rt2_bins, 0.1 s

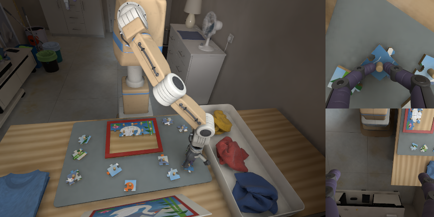R 278 54 616, 0 0 -100, 0 100 0, 126, tips 0 -74 146, 0 74 147. L -231 591 36, 0 0 -100, 85 53 0, 11, tips 0 13 146, 0 -14 147. Base. Camera 59 970 805, -21 -71 -68, -98 19 10

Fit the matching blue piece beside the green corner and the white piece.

0 128 128 128 128 128 128 0 128 128 128 128 128 128 128 128 128 128 128 128 255 128 130 127 128 128 127 128 128 128
